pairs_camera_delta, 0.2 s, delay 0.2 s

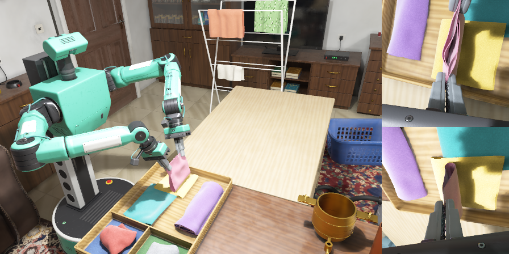R -94 166 1224, 49 71 51, -80 13 59, 3. L -42 116 1307, 19 98 3, -80 13 58, 3. Base. Camera 1668, -7 -86 -51

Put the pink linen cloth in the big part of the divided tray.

R: position x=-25 y=+15 z=+24 rotation rx=-0.8 ry=+0.9 rz=-1.7 grip=-1 | L: position x=-23 y=+14 z=+23 rotation rx=-0.9 ry=+1.1 rz=-1.7 grip=-1 | base forward=+0 left=+0 turn_left=+0.0
